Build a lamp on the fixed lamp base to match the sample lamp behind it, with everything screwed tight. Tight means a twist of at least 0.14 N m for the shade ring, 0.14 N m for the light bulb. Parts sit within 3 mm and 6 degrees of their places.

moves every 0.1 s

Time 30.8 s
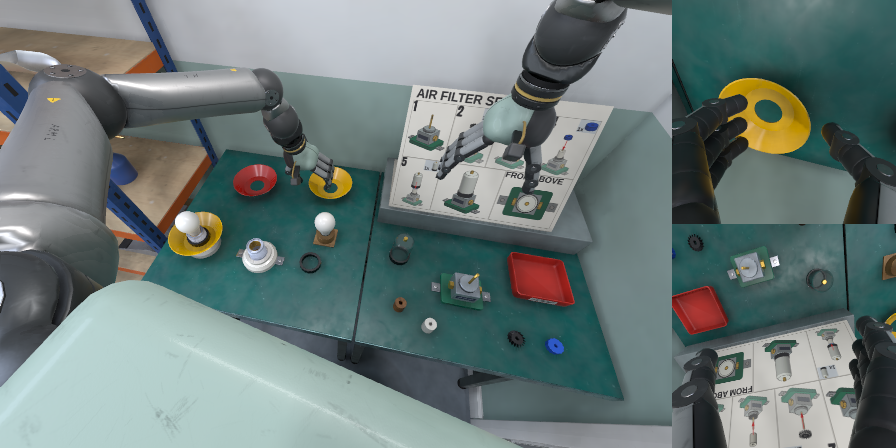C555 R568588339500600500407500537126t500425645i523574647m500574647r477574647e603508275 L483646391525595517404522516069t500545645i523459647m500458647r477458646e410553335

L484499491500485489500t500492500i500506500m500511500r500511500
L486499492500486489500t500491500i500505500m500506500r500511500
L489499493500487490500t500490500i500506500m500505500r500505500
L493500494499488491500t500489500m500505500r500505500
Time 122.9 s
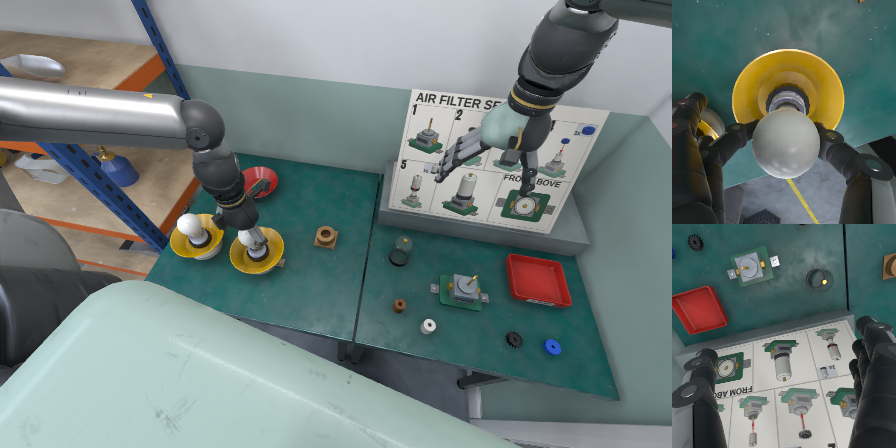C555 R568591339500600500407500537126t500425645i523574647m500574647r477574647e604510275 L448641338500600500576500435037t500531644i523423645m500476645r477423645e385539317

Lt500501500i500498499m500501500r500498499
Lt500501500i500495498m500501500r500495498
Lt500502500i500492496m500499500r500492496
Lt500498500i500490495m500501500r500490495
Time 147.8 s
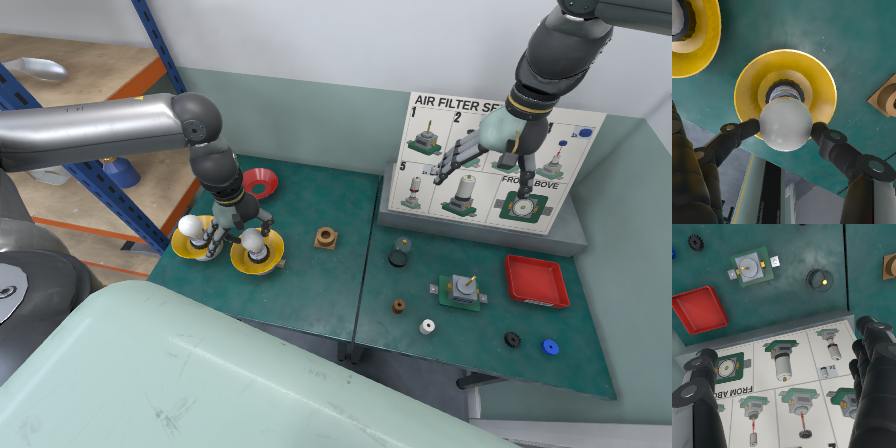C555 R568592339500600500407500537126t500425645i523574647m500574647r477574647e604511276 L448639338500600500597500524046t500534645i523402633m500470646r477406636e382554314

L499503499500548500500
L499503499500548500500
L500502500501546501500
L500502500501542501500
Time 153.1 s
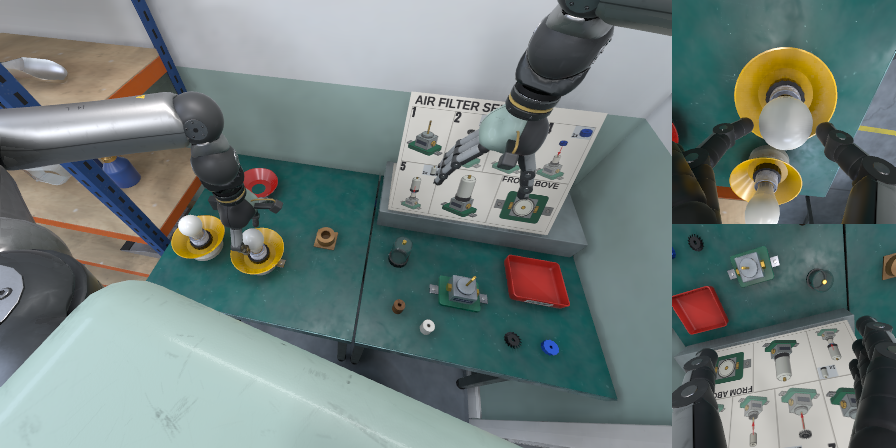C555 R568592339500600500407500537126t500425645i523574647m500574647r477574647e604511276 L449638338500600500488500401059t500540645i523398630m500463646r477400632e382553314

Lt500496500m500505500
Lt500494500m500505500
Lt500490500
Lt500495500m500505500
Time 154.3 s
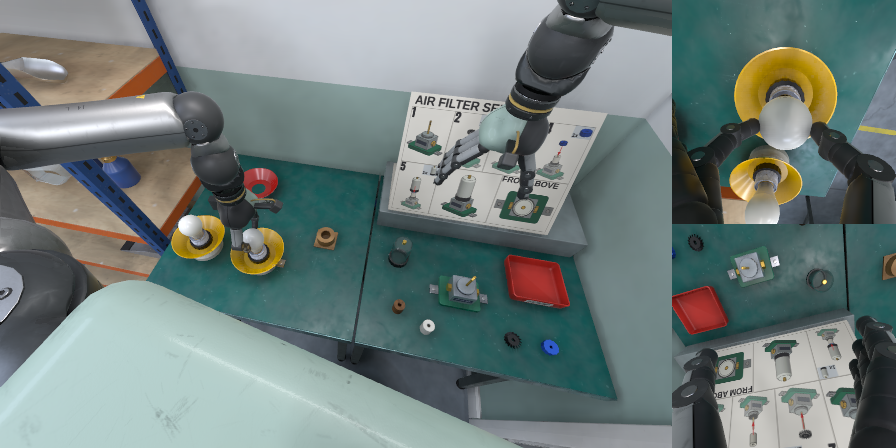C555 R568592339500600500407500537126t500425645i523574647m500574647r477574647e604511276 L449638338500600500488500401046t500534645i523404634m500470646r477402634e382553315

L500500499i500503502m500508499r500502502
L500502499r500502501
L500502499
L500502499500501500500r500501500
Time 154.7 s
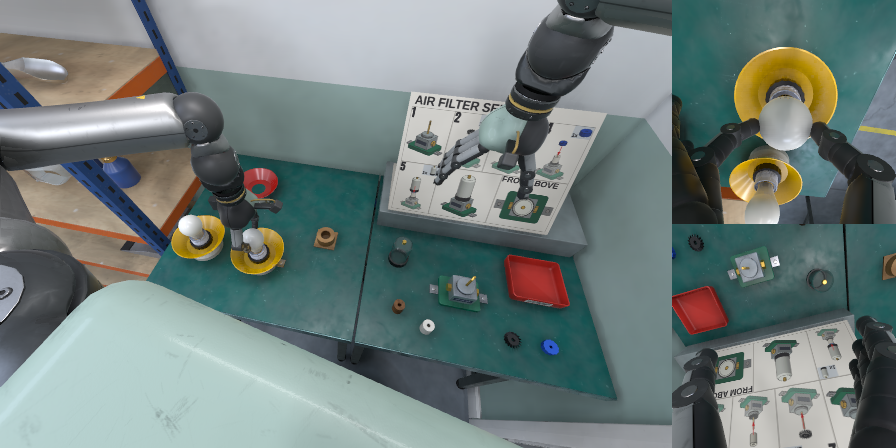C555 R568592339500600500407500537126t500425645i523574647m500574647r477574647e604511276 L448639339500600500488500401046t500534645i523407636m500470646r477407637e382553315

L500503499500508500500
L501503499500516500500
L501502499500524500500
L500502499500531500500
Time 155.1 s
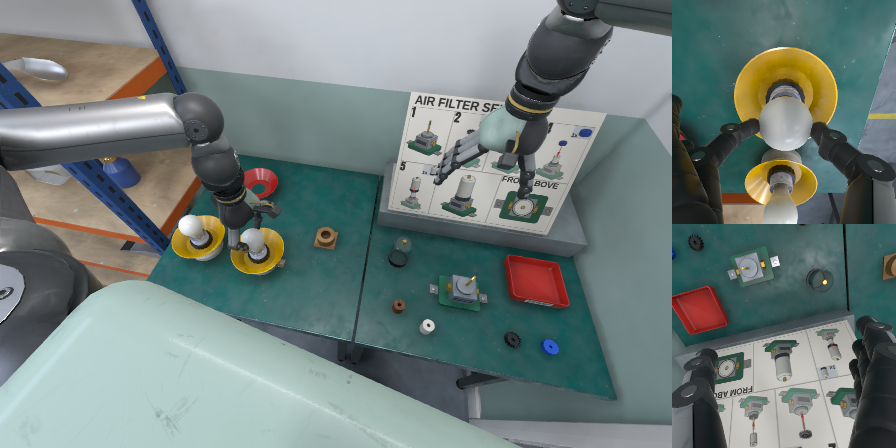C555 R568592339500600500407500537126t500425645i523574647m500574647r477574647e604511276 L449639339500600500466500406046t500534645i523407636m500470646r477406636e382553315

L500503499500536500500
L501503498500539500500
L501502498500541501500
L500502498500540501500
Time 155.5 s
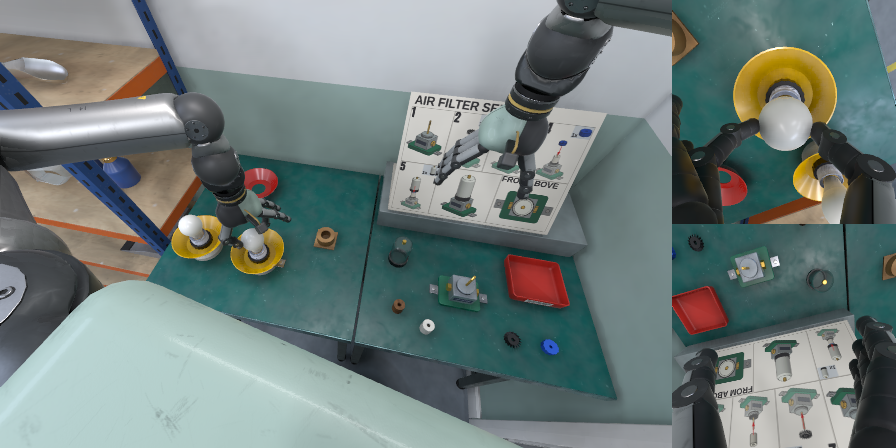C555 R568592339500600500407500537126t500425645i523574647m500574647r477574647e604511276 L449639339500600500420500439046t500534645i523407636m500470646r477406636e383554315

L500503498500540500500
L500502498500541500500
L500502498500541500500
L500503498500540500500
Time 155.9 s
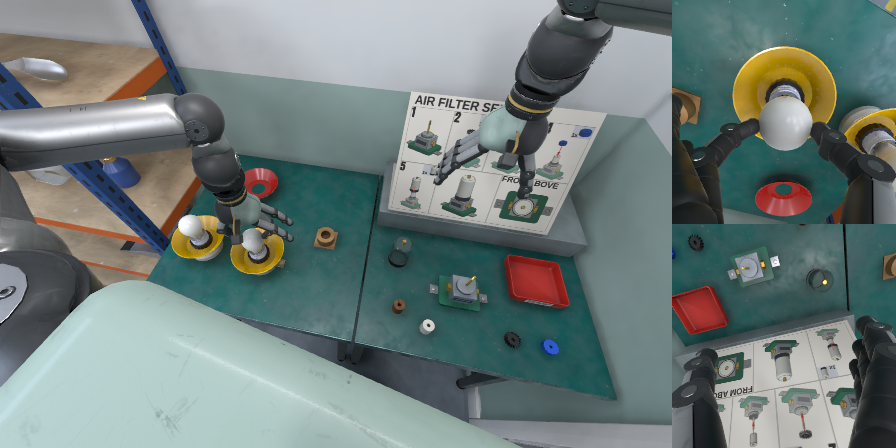C555 R568592339500600500407500537126t500425645i523574647m500574647r477574647e604511276 L449639338500600500400500495046t500534645i523407636m500470646r477406636e382554315

L500503498500538500500
L500502498500534501500
L500502498500528501500
L500502498500521500500
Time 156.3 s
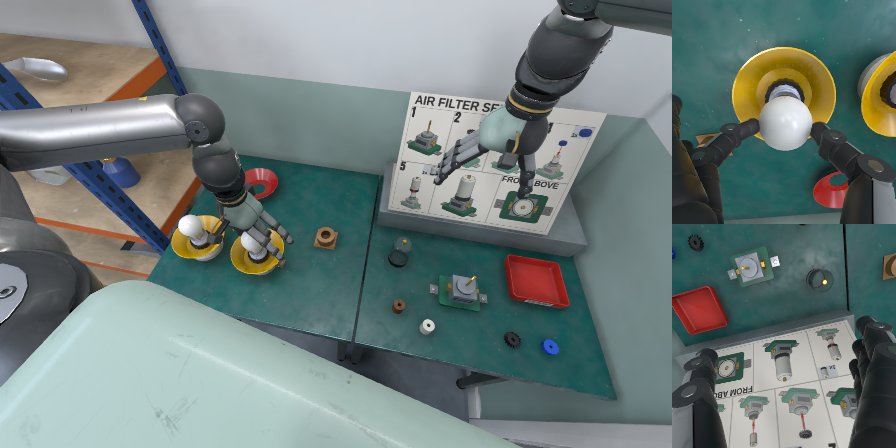C555 R568592339500600500407500537126t500425645i523574647m500574647r477574647e604511276 L449639338500600500410500544046t500534645i523407636m500470646r477406636e382554315

L500502498500511500500
hold
hold
L500502499500505500500
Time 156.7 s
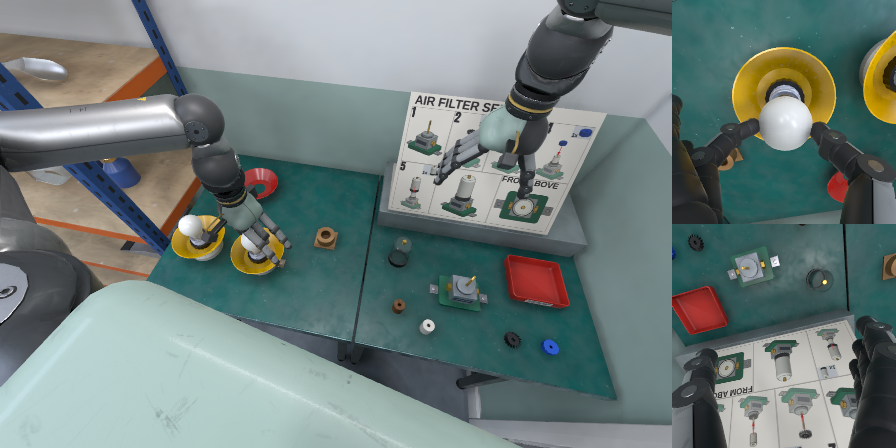C555 R568592339500600500407500537126t500425645i523574647m500574647r477574647e604511276 L449639338500600500415500552046t500534645i523407636m500470646r477406636e382554315

L500502499500511500500
L499502498500517500500
L499502498500521501500
L499502499500518501500
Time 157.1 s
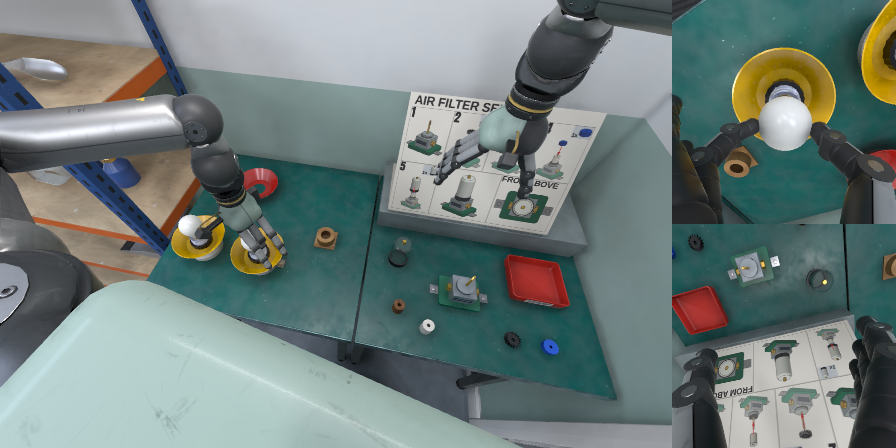C555 R568592339500600500407500537126t500425645i523574647m500574647r477574647e604511276 L449639338500600500429500570046t500534645i523407636m500470646r477406636e382554315

L500502499500513500500
L500502499500507500500
hold
hold
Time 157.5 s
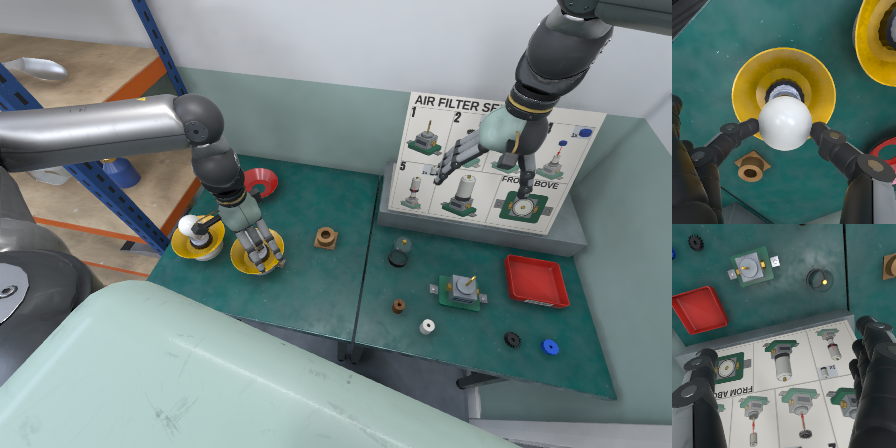C555 R568592339500600500407500537126t500425645i523574647m500574647r477574647e604511276 L449639338500600500438500579046t500534645i523407636m500470646r477406636e382554315

L499502498500506501500
L499502498500513501500
L499502498500521500500
L499502498500526500500
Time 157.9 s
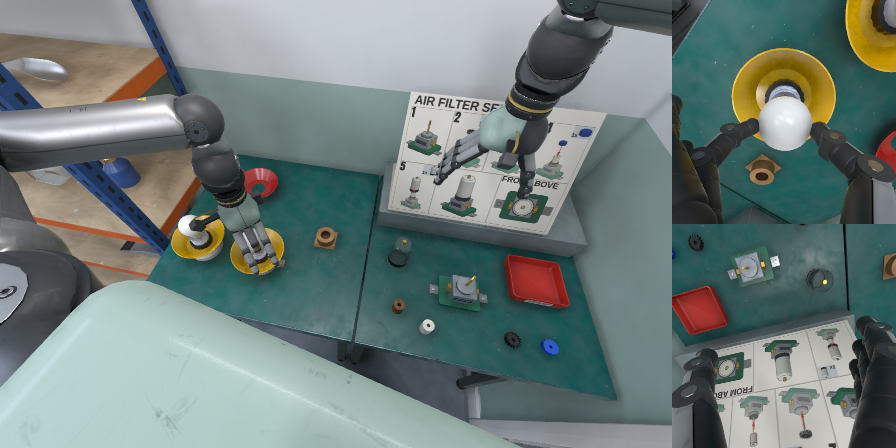C555 R568592339500600500407500537126t500425645i523574647m500574647r477574647e604511276 L449639338500600500454500589046t500534645i523407636m500470646r477406636e382554314

L499502498500522500500
L499502498500516500500
L499502499500509501500
hold
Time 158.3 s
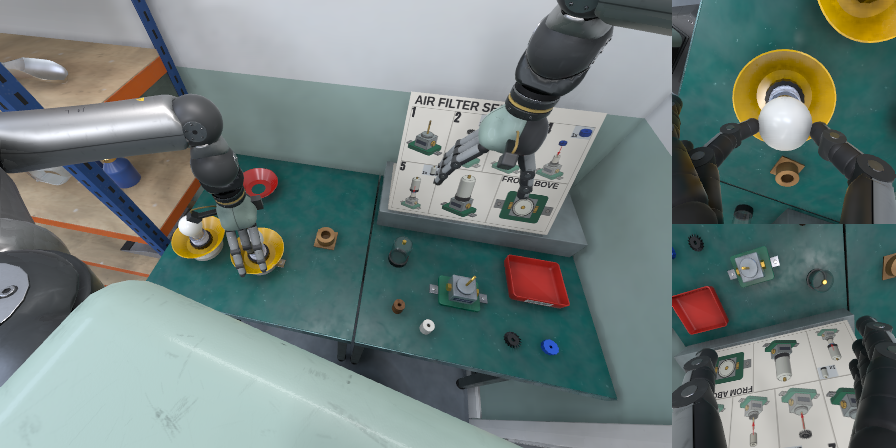C555 R568592339500600500407500537126t500425645i523574647m500574647r477574647e604511276 L448639338500600500477500597046t500534645i523407636m500470646r477406636e382554314

hold
L499503499
L499504499t500494499r500500501
L500505498
hold
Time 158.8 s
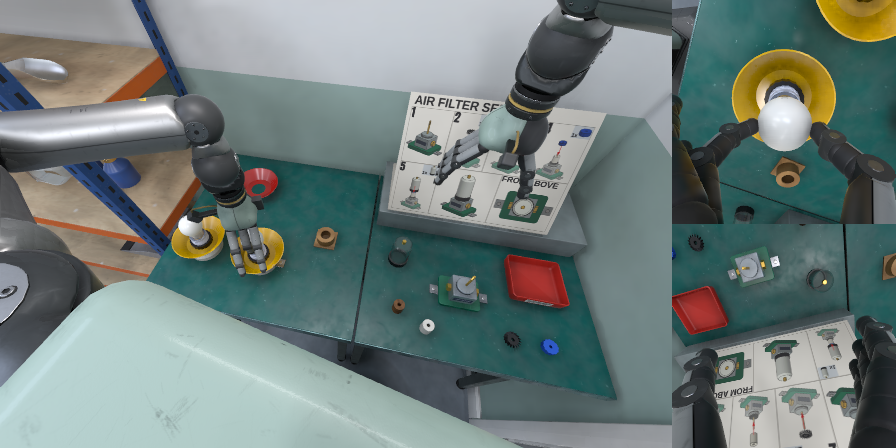C555 R568592339500600500407500537126t500425645i523574647m500574647r477574647e604511276 L448639338500600500477500597047t500534645i523407636m500469646r477405636e382554315

L499505498r500498498
hold
hold
L500503499
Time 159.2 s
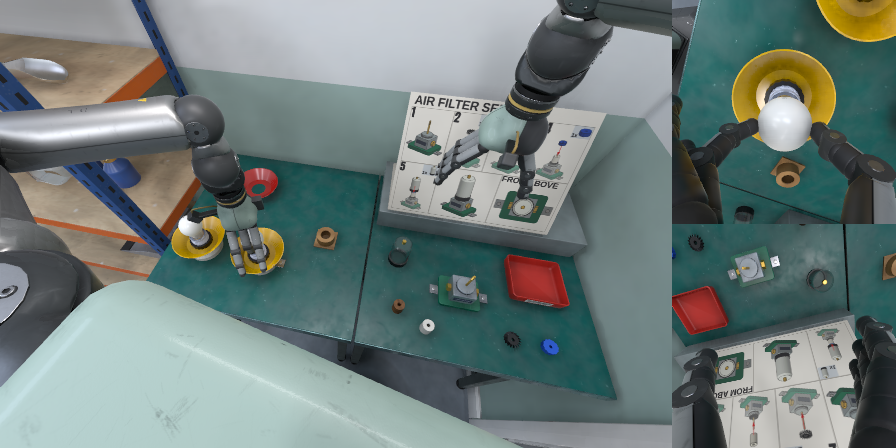C555 R568592339500600500407500537126t500425645i523574647m500574647r477574647e604511276 L448639338500600500477500597047t500534645i523407636m500469646r477407637e382554315

L500501498
L500499498
L500498498
L500498498
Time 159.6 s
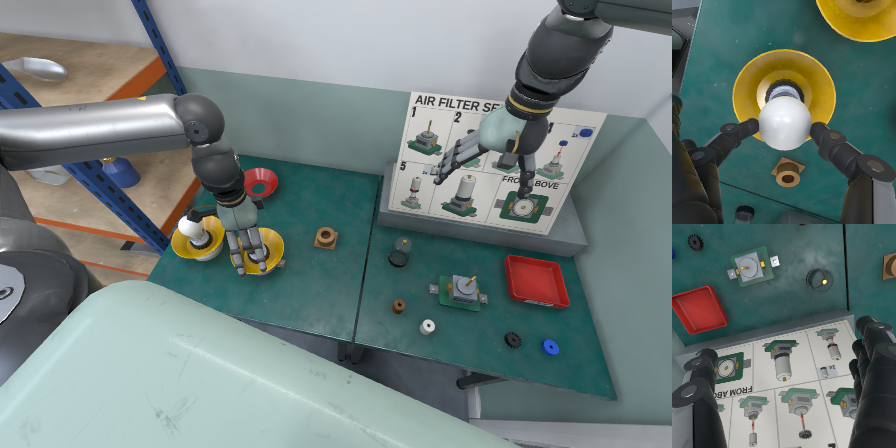C555 R568592339500600500407500537126t500425645i523574647m500574647r477574647e604511276 L449639338500600500477500597046t500534645i523407636m500470646r477408638e382553315

L500498499i500499500r500495496
hold
hold
hold
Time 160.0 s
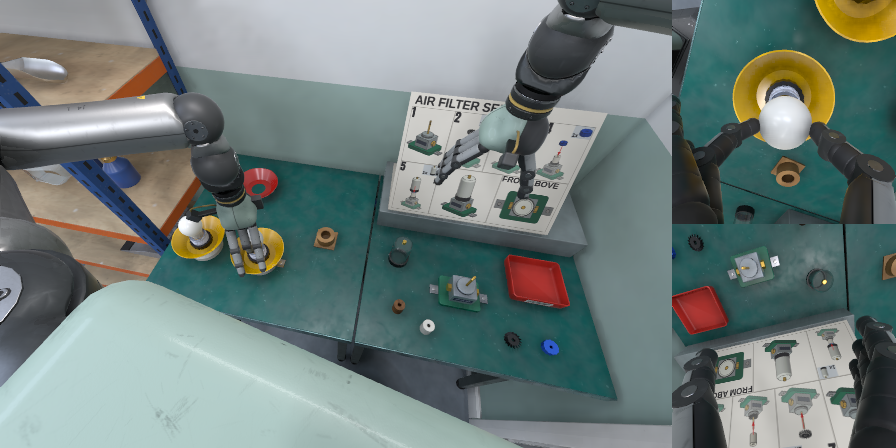C555 R568592339500600500407500537126t500425645i523574647m500574647r477574647e604511276 L448639338500600500477500597045t500533645i523406636m500470646r477406636e382553315

L501499498500497500500
L502499498500494500500
L501499499500494500500
L501500499500494500500
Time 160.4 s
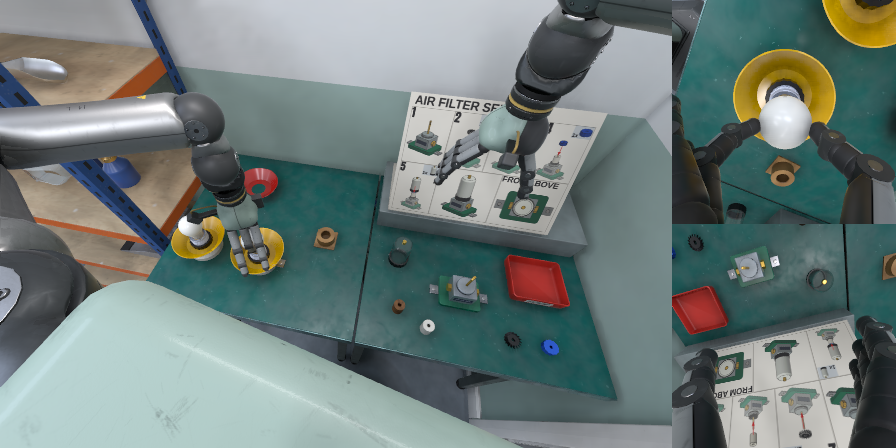C555 R568592339500600500407500537126t500425645i523574647m500574647r477574647e604511276 L449638338500600500470500595045t500533645i523406636m500471646r477406636e383553315

hold
hold
hold
L500500499500499500500
L500501499500497500500
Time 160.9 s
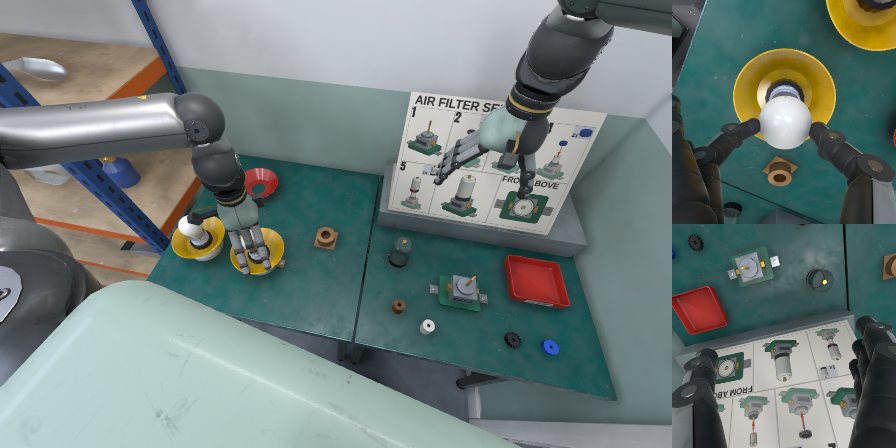C555 R568592339500600500407500537126t500425645i523574647m500574647r477574647e604511276 L449639338500600500467500594045t500533645i523406636m500471646r477406636e383553315

L500502499
L500503499
L500505499
L500506499
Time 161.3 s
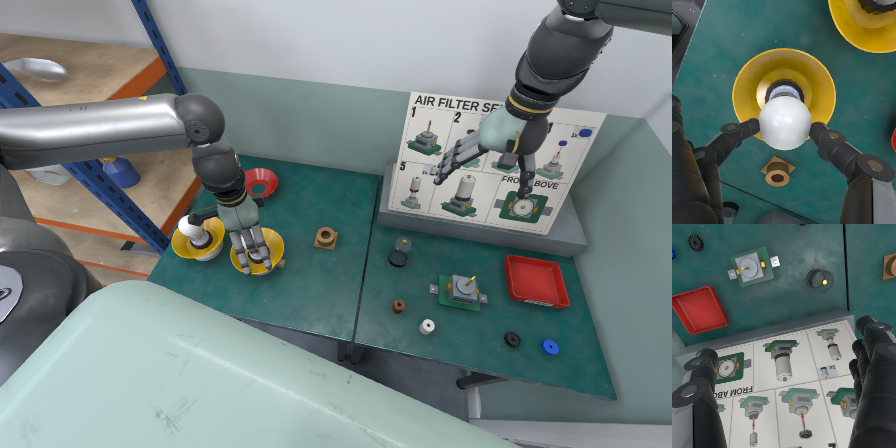C555 R568592339500600500407500537126t500425645i523574647m500574647r477574647e604511276 L449639338500600500465500594045t500533644i523406636m500470646r477406636e382553315

L500506498
L501507498500500500500
hold
hold
L500503499
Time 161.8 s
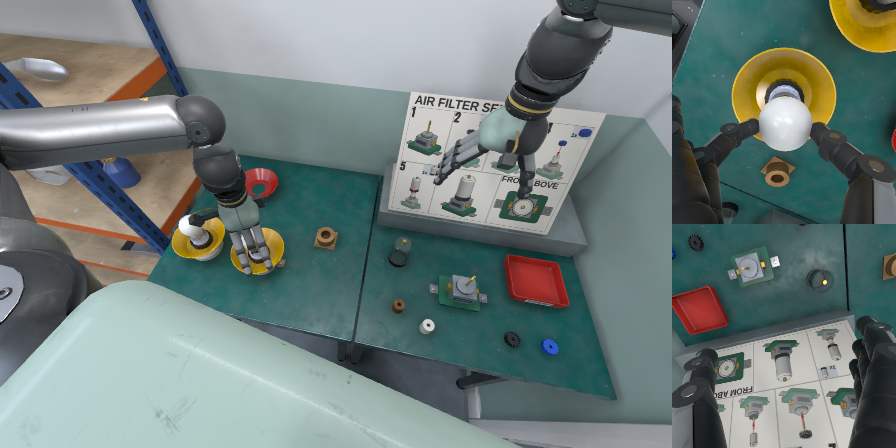C555 R568592339500600500407500537126t500425645i523574647m500574647r477574647e604511276 L449639338500600500465500594045t500533644i523406636m500470646r477406636e383553315

L500500499
L500499499
L500497498
L500496498m500510498
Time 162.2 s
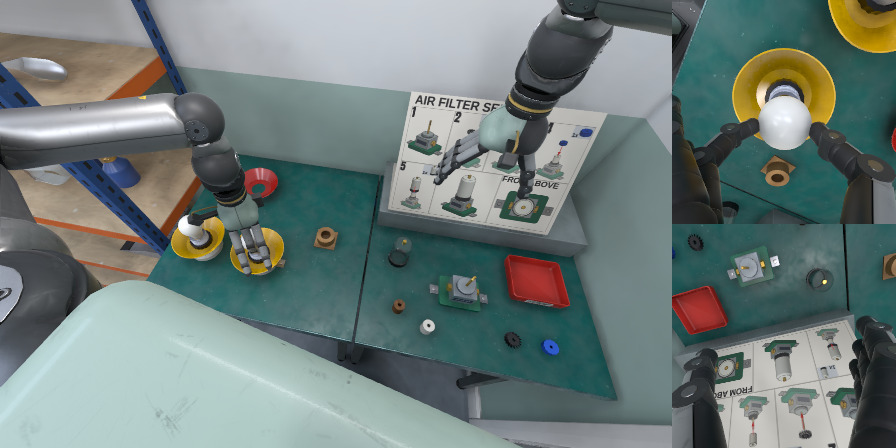C555 R568592339500600500407500537126t500425645i523574647m500574647r477574647e604511276 L449639338500600500465500594045t500533645i523406636m500470646r477406636e382553315

hold
L501498498
Lt500494499m500507499
hold
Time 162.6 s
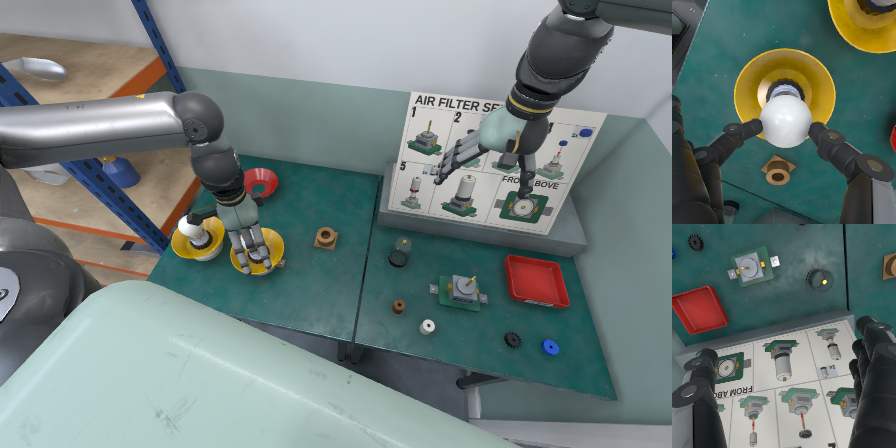C555 R568592339500600500407500537126t500425645i523574647m500574647r477574647e604511276 L449638337500600500465500594042t500532645i523406636m500473646r477406636e382552315

hold
Lt500497499m500504499r500498499
L500500499t500501500m500501500r500499500
Lm500499500
Lt500501500
Lt500501500m500499500
Lt500502500m500499500
Lt500506500m500495500
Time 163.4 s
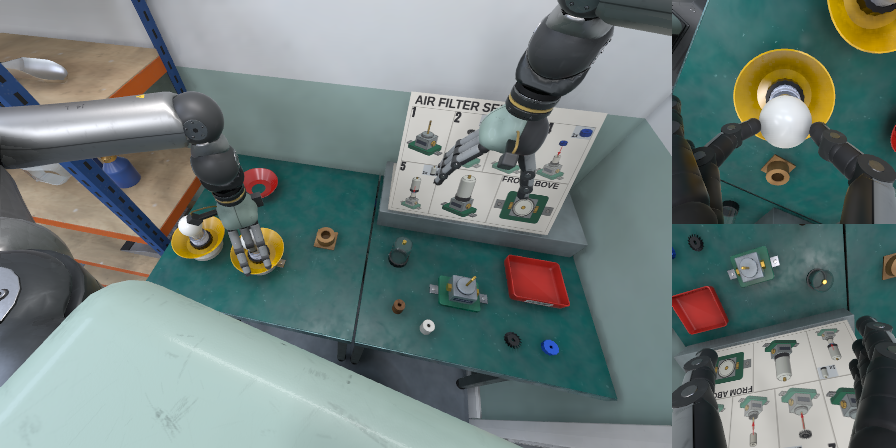C555 R568592339500600500407500537126t500425645i523574647m500574647r477574647e604511276 L449638338500600500465500594046t500534644i523406636m500470646r477406637e382552315

Lt500507500i500496497m500491500r500495496
Lt500505500i500494495m500493500
Lt500502500i500494495
L501500498t500501500i500495496m500497500r500496496
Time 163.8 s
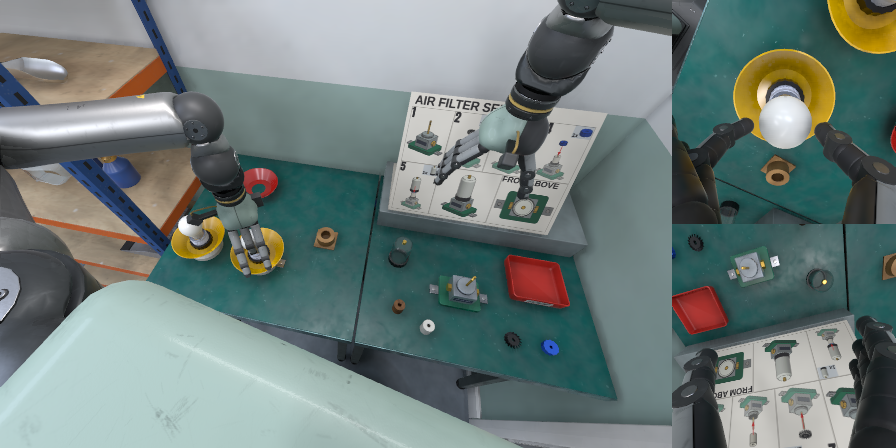C555 R568592339500600500407500537126t500425645i523574647m500574647r477574647e604511276 L449638338500600500465500594058t500539644i523400632m500463646r477403634e382553315

L501501498t500502500r500496496
L500503499
L500504499r500497498
L500503499
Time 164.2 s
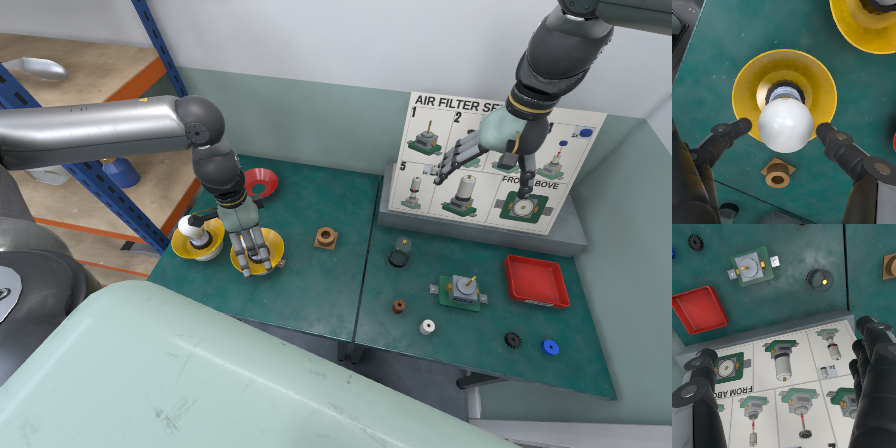C555 R568592339500600500407500537126t500425645i523574647m500574647r477574647e604511276 L449640337500600500465500594061t500540644i523398630m500461646r477402633e382553315

Lr500496497
Lr500496496
Lt500498500m500502500
Lt500495500m500505500
Lt500491500m500509500
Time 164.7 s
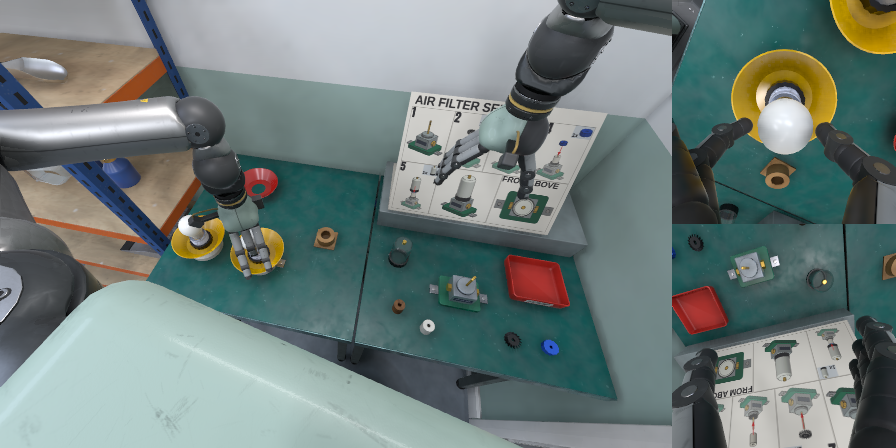C555 R568592339500600500407500537126t500425645i523574647m500574647r477574647e604511276 L449640338500600500465500594058t500539645i523398630m500463646r477401633e382553315

Lt500489500m500511500
Lt500497500m500504500
Lt500490498i500502502m500517496r500498498
Lt500481495i500505504m500530490r500501501
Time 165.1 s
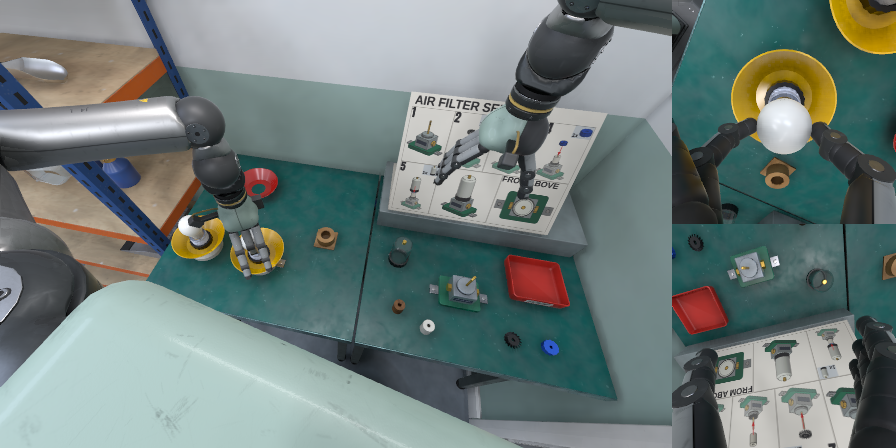C555 R568592339500600500407500537126t500425645i523574647m500574647r477574647e604511276 L449640338500600500465500594048t500534645i523398630m500468647r477402633e382553315

Lt500477493i500508506m500535487r500504503
Li500507505m500533487r500505504
Lt500475493i500506505m500535487r500506504
Li500507504r500506504
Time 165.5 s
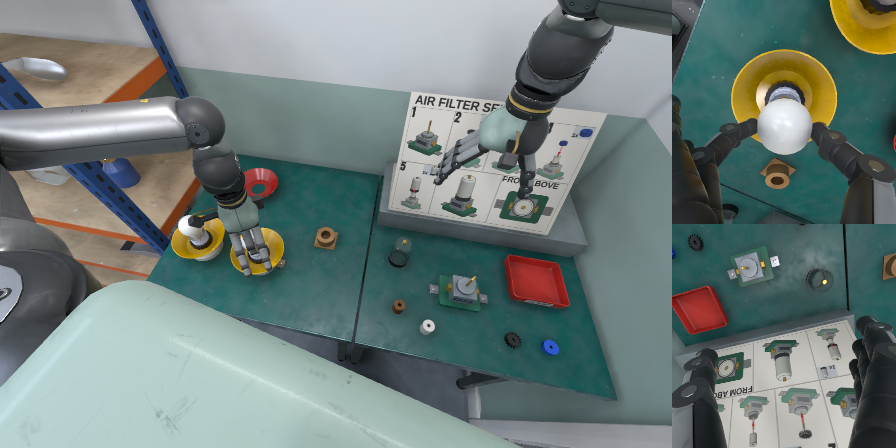C555 R568592339500600500407500537126t500425645i523574647m500574647r477574647e604511276 L449640338500600500465500594046t500533644i523406636m500470646r477407637e382553315

Li500507504
Li500506504r500505503
L501499498i500507504r500505503
L501500498
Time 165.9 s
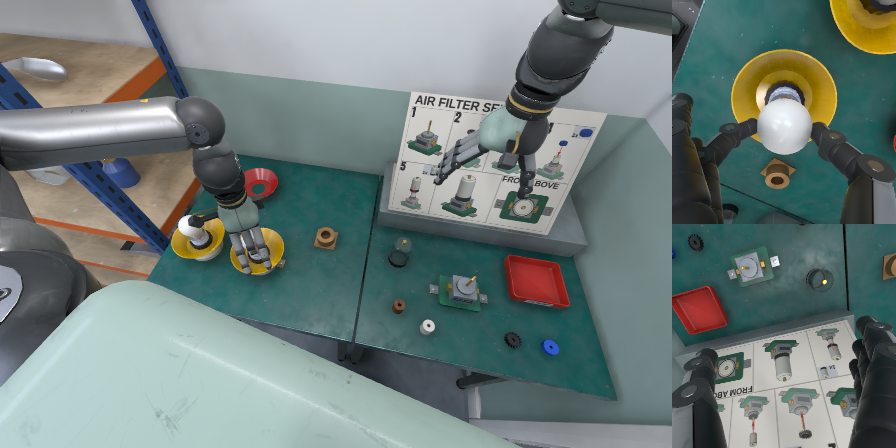C555 R568592339500600500407500537126t500425645i523574647m500574647r477574647e604511276 L449640337500600500465500594046t500533644i523414642m500469646r477414641e383553315

L501501499500501500500i500504502r500504502
L501501499500506500500i500504502
L500501498500512500500
L500501498500516500500i500503501r500503501
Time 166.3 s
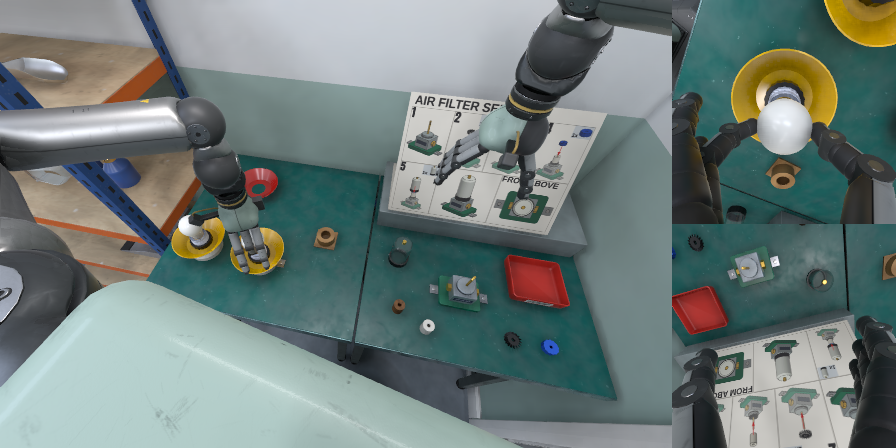C555 R568592339500600500407500537126t500425645i523574647m500574647r477574647e604511276 L449640338500600500474500597046t500533644i523420644m500469646r477417643e382553315

L500501498500517500500
L500501498500518500500i500502500r500503501
L500501498500519500500
L500501498500519500500
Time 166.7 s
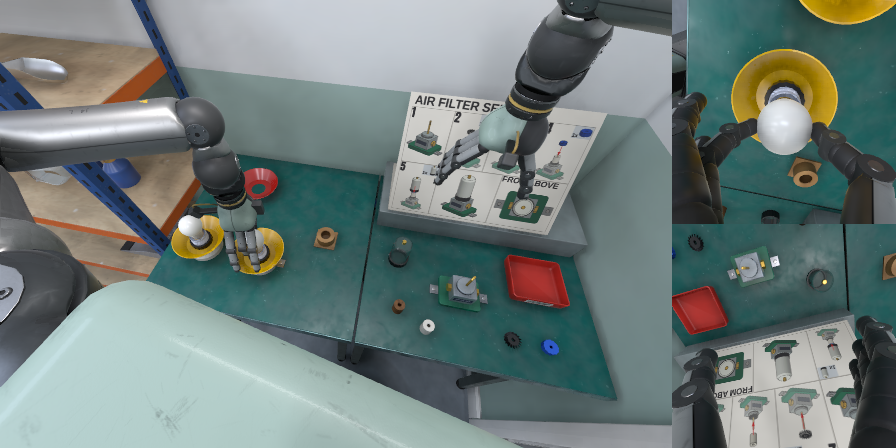C555 R568592339500600500407500537126t500425645i523574647m500574647r477574647e604511276 L449640338500600500500500600046t500533644i523423645m500469646r477421644e382553315

L500501499500518500500
L500501499500512500500
hold
hold
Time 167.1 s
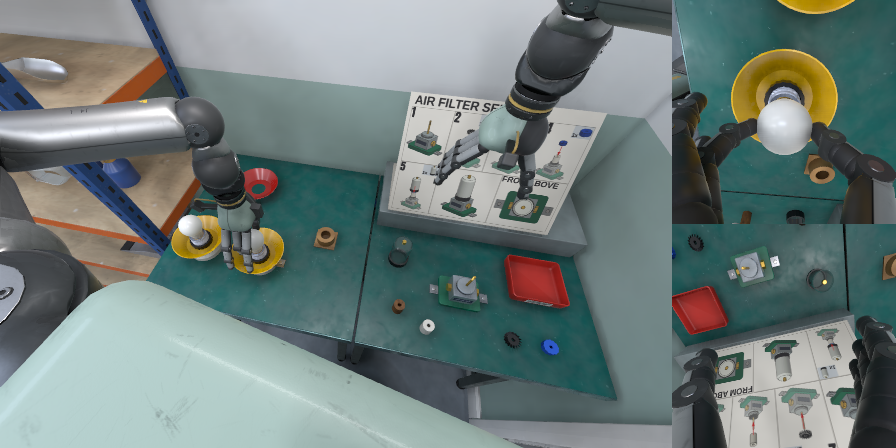C555 R568592339500600500407500537126t500425645i523574647m500574647r477574647e604511276 L448640338500600500516500599046t500533644i523423645m500469646r477421645e382553314

L500500498500498500500t500477493m500534487r500501501
L500500498500495500500t500478494m500532489
L500500498500495501500t500479495m500531490
L500499498500495501500t500484497m500523494
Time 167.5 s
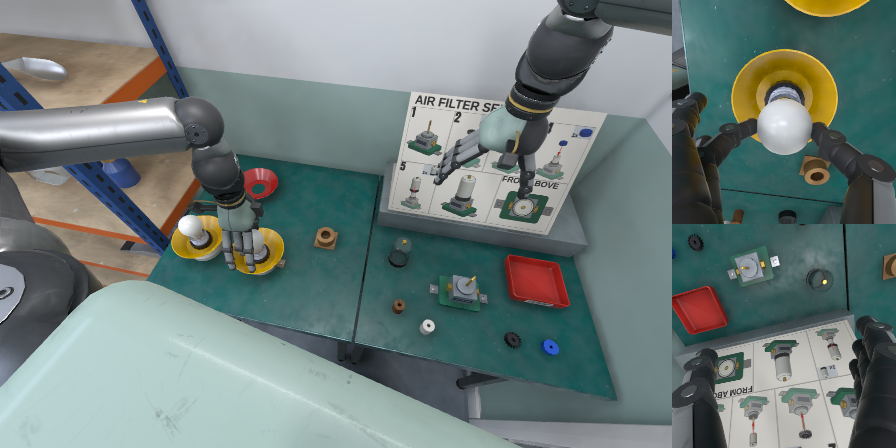C555 R568592339500600500407500537126t500425645i523574647m500574647r477574647e604511276 L448640338500600500509500600046t500533644i523423645m500469646r477422645e382553314

Lt500495499m500508499
Lt500500499m500499500r500499500
Lt500501500
hold
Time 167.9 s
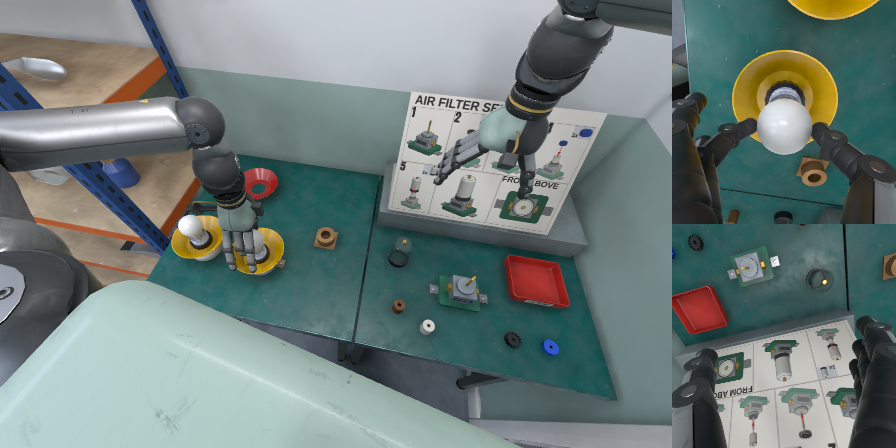C555 R568592339500600500407500537126t500425645i523574647m500574647r477574647e604511276 L448640337500600500506500600051t500535645i523423645m500467646r477421645e382554315

Lt500501500m500500499
Lt500503500i500497499m500497500r500498498
Lt500507500i500490495m500492500r500492495
Lt500510500i500486493m500491500r500488493
Lt500506500i500486492r500486492
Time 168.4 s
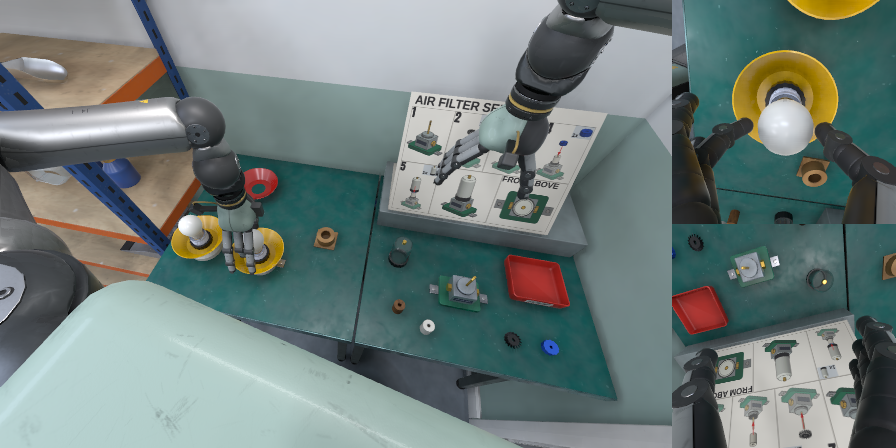C555 R568592339500600500407500537126t500425645i523574647m500574647r477574647e604511276 L448640337500600500506500600062t500541645i523414641m500461646r477414641e382554315

L501499499i500488492m500497500r500487491
Li500489492r500490492
Li500492493r500496496
L501500499i500495496r500496496
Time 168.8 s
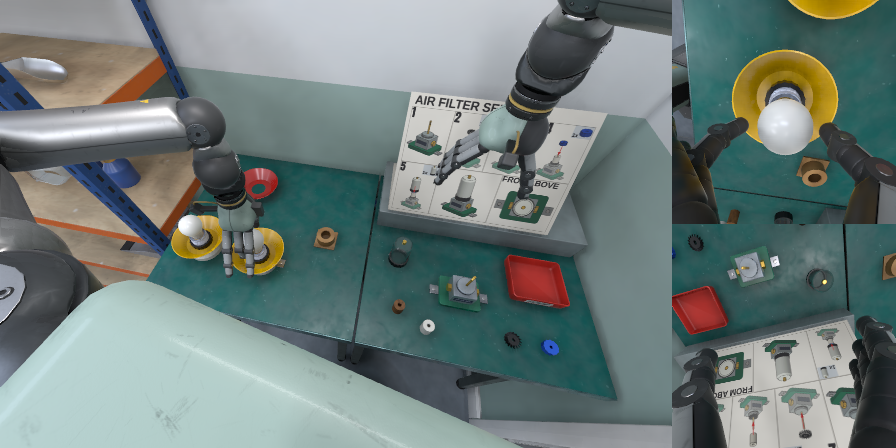C555 R568592339500600500407500537126t500425645i523574647m500574647r477574647e604511276 L448640337500600500506500600068t500544645i523400632m500458646r477404635e383554315

L501501498i500497498
L500503498
L500506499
L500508499
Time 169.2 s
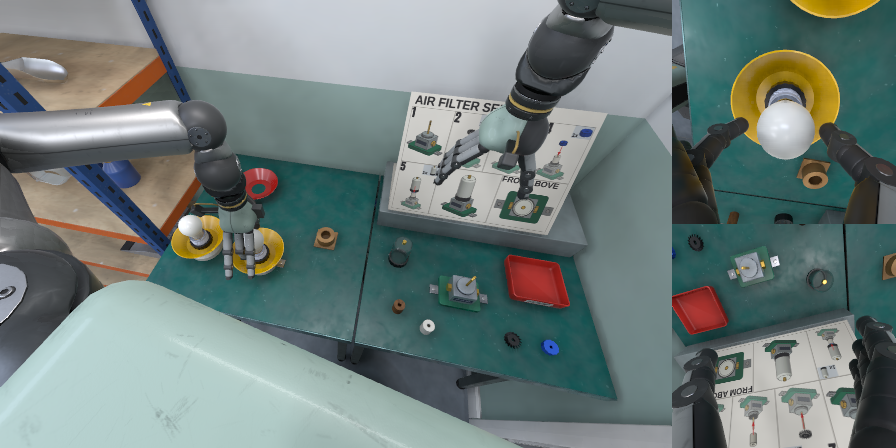C555 R568592339500600500407500537126t500425645i523574647m500574647r477574647e604511276 L448642337500600500506500600068t500544645i523397629m500458646r477404635e383554315

L501509499
L501511499
L500512498
L500512498
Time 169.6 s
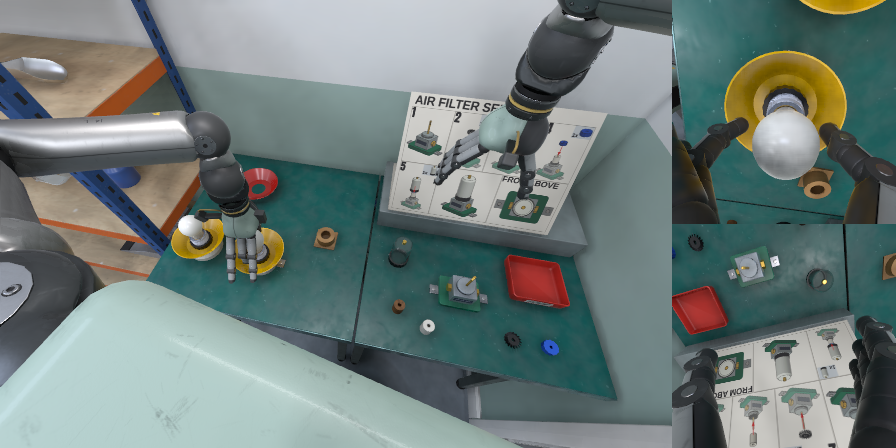C555 R568592339500600500407500537126t500425645i523574647m500574647r477574647e604511276 L448647337500600499506501600068t500544645i523398629m500458646r477404635e383556315

L501512498
L501511497
L500509498t500498500m500502500r500493494
L500507499t500499500
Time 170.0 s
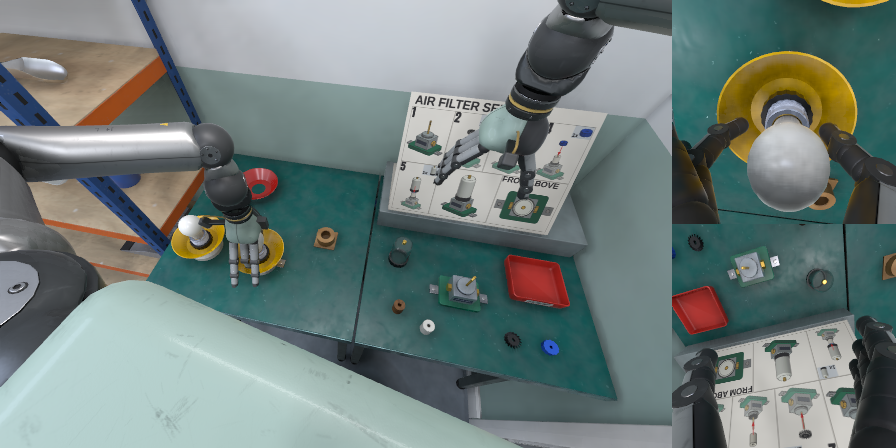C555 R568592339500600500407500537126t500425645i523574647m500574647r477574647e604511276 L448653337500600500506500600067t500544645i523398629m500458646r477404635e384558315

L501504499t500494500i500501501m500509500r500495496
Lt500499500i500500499m500501500r500496496
L500499499t500497500m500504500
L500499499t500491499i500502502m500512498r500501500
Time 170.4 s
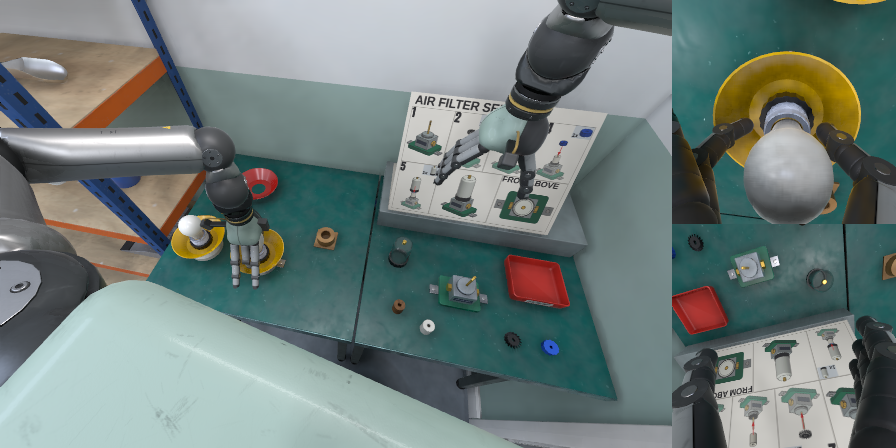C555 R568592339500600500407500537126t500425645i523574647m500574647r477574647e604511276 L449654337500600500506500600060t500541645i523400631m500463646r477400632e384558316

L500500499t500497500i500498498m500503500r500497497
L501500500t500496501m500501501
Li500496496
Lr500498498
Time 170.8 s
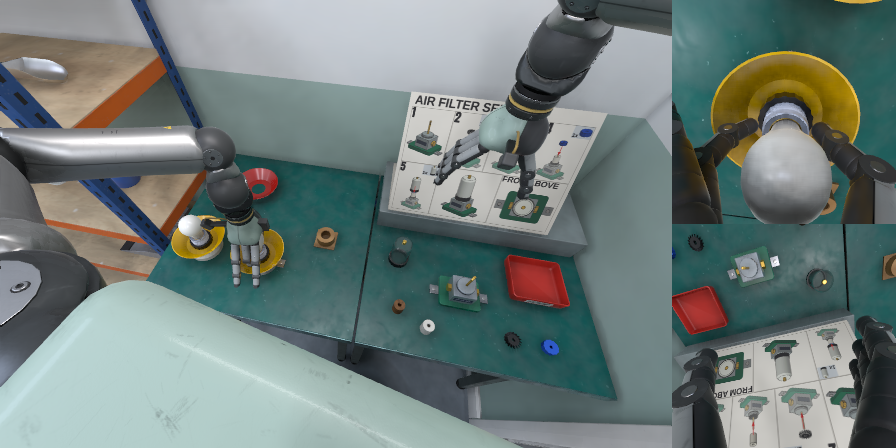C555 R568592339500600500407500537126t500425645i523574647m500574647r477574647e604511276 L449654337500600500506500600051t500536645i523401632m500467647r477401633e384558316

L500499498t500499500i500497498r500498498
hold
Li500497497r500498498
hold
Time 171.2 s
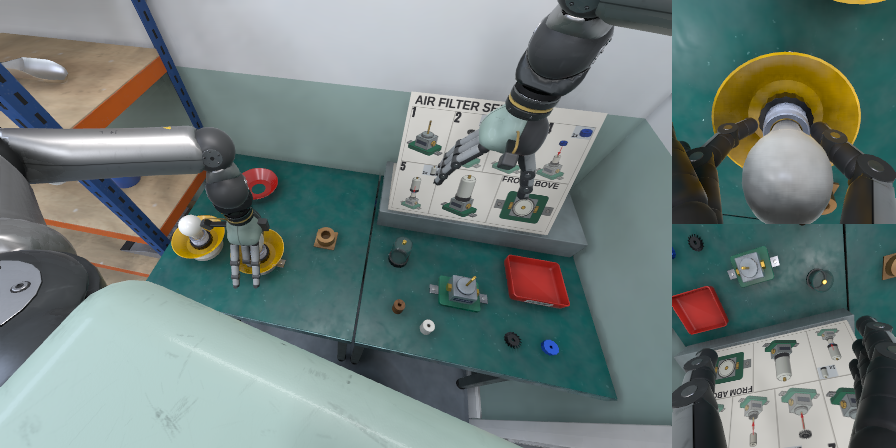C555 R568592339500600500407500537126t500425645i523574647m500574647r477574647e604511276 L449654337500600500506500600050t500535645i523398630m500467647r477404635e384558316

Lt500498500m500502500r500494495
L501499500t500497499m500504499
L500498500t500492499i500504503m500511498r500496497
Lt500497500i500499500m500503500r500497497
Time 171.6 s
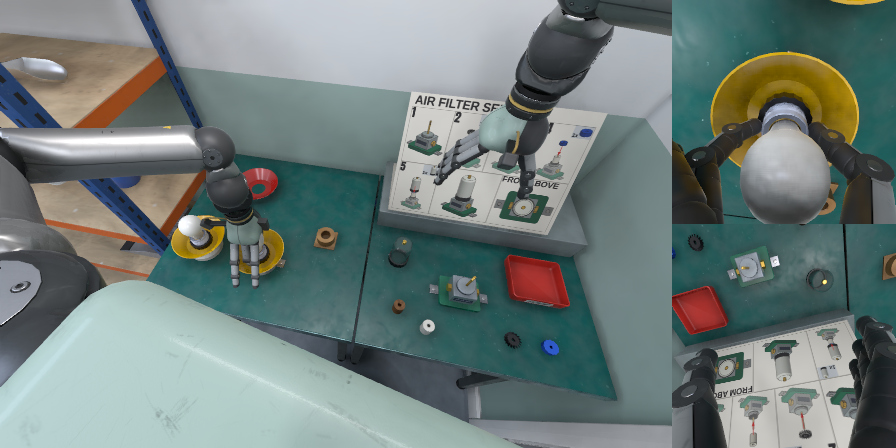C555 R568592339500600500407500537126t500425645i523574647m500574647r477574647e604511276 L448654338500600500506500600040t500531645i523399631m500473646r477399631e384558316

Lt500496500i500499499m500503500
L501499499i500499499m500505499r500499499
Lt500490498i500504504m500516496r500504503
Lt500484496i500506505m500524492r500506505
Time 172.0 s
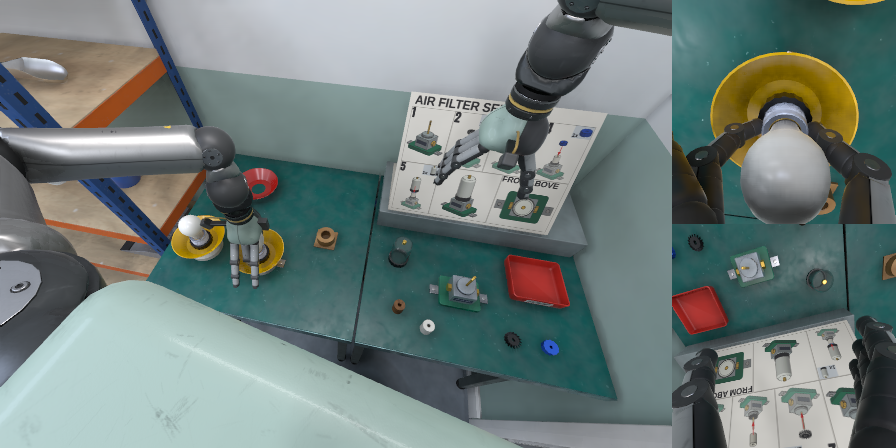C555 R568592339500600500407500537126t500425645i523574647m500574647r477574647e604511276 L448654338500600500506500600038t500530645i523399631m500474646r477400631e384558316

Lt500483495i500506505m500525491r500506505
Lt500482495i500506505m500526491r500506505
Li500507505r500507505
L501500499501499500500r500507505
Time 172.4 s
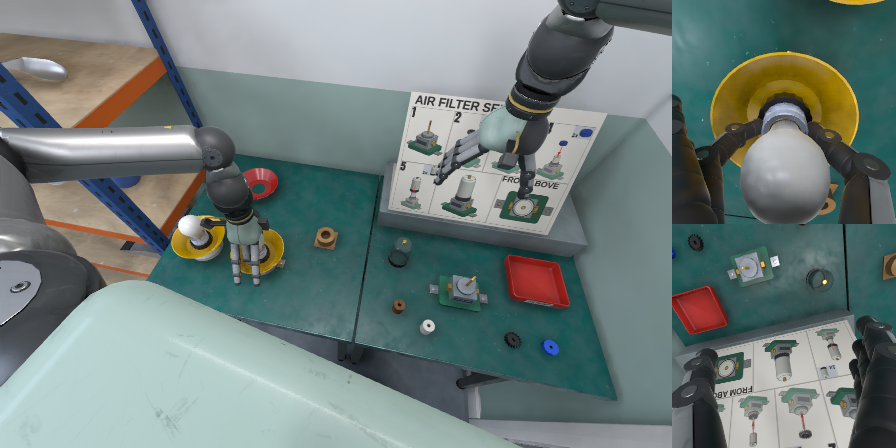C555 R568592339500600500407500537126t500425645i523574647m500574647r477574647e604511276 L449654338500600500506500600037t500529645i523408638m500474646r477408638e384558316

L500501499501498500500i500507504r500507504
L500503499i500507504r500507504
L500505498i500507504r500506504
L500506498i500507504r500507504
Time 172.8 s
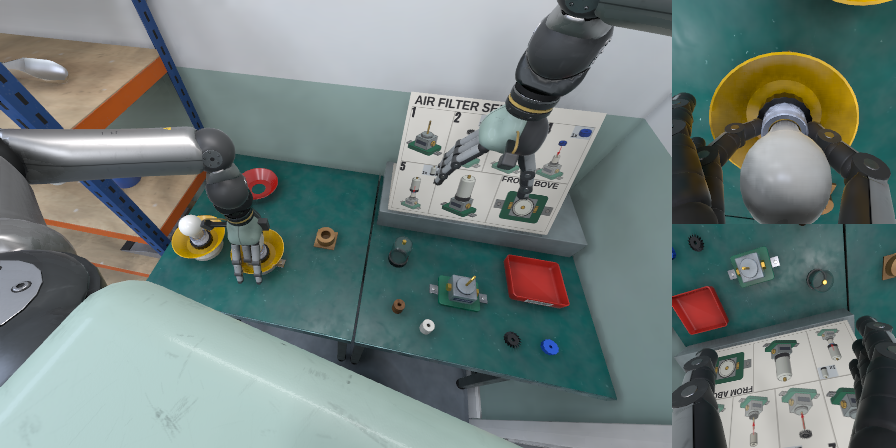C555 R568592339500600500407500537126t500425645i523574647m500574647r477574647e604511276 L448655338500600501505499600036t500529645i523416642m500475646r477415642e384559316

L500508498
L500510498i500504502r500501500
L500511498499500500500r500501500
L500511498
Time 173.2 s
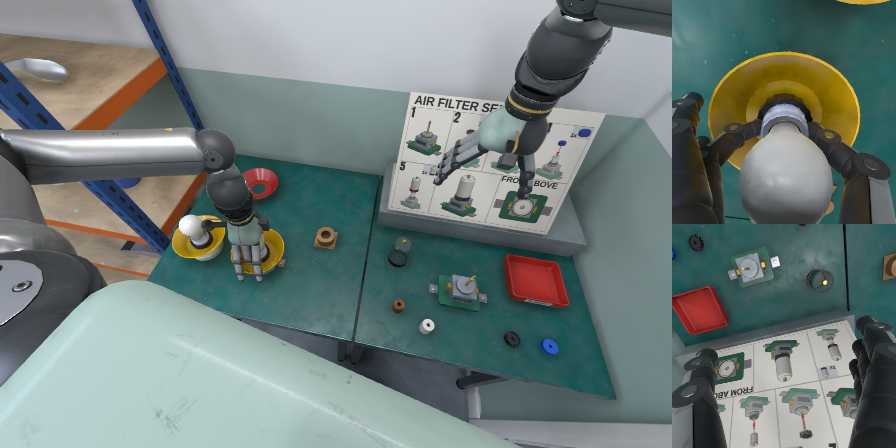C555 R568592339500600500407500537126t500425645i523574647m500574647r477574647e604512277 L448655339500600501505499600036t500528644i523420645m500475645r477419644e384559316

L500512498i500502501r500503501
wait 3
L501509498
L501506498
L500504498
